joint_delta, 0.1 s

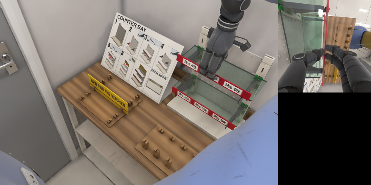R joints 119 23 -120 96 -71 28 -18, 793 -101 337, -6 0 -100, -100 4 6, 0, tips 0 -10 175, 15 10 177, -15 10 178. Torso joints 682. Camera 152 -312 934, 50 43 -75, 65 -76 0

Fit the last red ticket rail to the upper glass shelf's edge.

R496499499499502497500500t500518490i500485493m500485493
